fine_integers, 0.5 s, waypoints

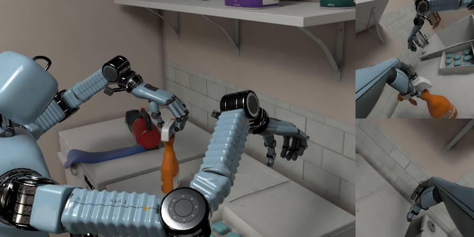R 702 -220 211, 0 0 -100, 99 17 0, 46, tips 16 58 128, 25 120 127, 6 120 127, -11 121 122, -27 124 106. L 535 89 234, 2 -2 -100, -68 73 -3, 18, tips 16 -71 128, 25 -106 127, 7 -106 127, -11 -106 122, -28 -107 106. Camera 22 -982 695, 43 84 -34, 88 -47 -6
70221,-21991,21089,20245,24014,-16,4609,1606,5784,12772,2485,12045,12719,643,12039,12708,-1123,12135,12242,-2729,12419,10631,53467,8948,23367,-11396,29163,-474,1801,1577,-7136,12773,2460,-10610,12725,683,-10566,12711,-1114,-10559,12190,-2792,-10682,10594

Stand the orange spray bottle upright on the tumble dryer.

70202,-22010,21075,20254,24005,-17,4619,1616,5776,12691,2480,11997,12780,639,12018,12771,-1125,12115,12241,-2725,12402,10633,52714,11741,26005,-12025,28544,-1573,301,1778,-9060,11866,2314,-9292,12471,650,-9786,12570,-1113,-10316,12135,-2788,-10635,10593
